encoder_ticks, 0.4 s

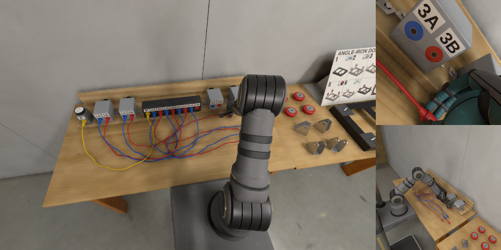R joints 13 38 -9 110 -44 -10 34, 525 -158 868, 1 -11 -99, 99 -14 3, 11, tips 12 25 105, 20 48 106, 6 48 106. Torso joints 591. Base. Head -9 55. Camera 12 148 1552, 57 -9 -82, -15 -99 0
2194,2481,1945,3302,1549,1934,2432,11,12,25,105,20,48,106,6,48,106,591,0,0,2048,1950,2673

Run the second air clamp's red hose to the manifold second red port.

2576,2465,2353,3304,1233,2057,2468,0,14,41,99,18,42,102,5,42,101,591,0,0,2048,1950,2673
